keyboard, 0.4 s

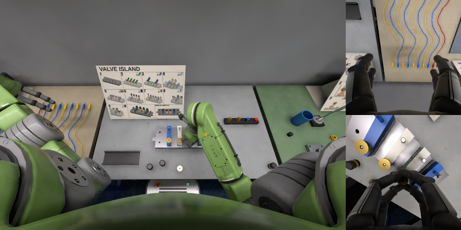R 88 655 215, 0 100 0, 73 0 68, 0, tips 19 -5 146, 18 3 146, -18 5 147, -18 -6 147. L -574 495 306, 0 100 0, -100 0 0, 126, tips 18 74 147, 18 -74 147, -18 -74 147, -18 74 147. Base. Head 0 62. Camera 747, 0 88 47, 100 0 0

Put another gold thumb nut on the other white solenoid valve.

R> f5 e15 l1 thumb 0 16 -11 index 0 -21 -18 middle 0 -22 -18 ring 0 21 -19
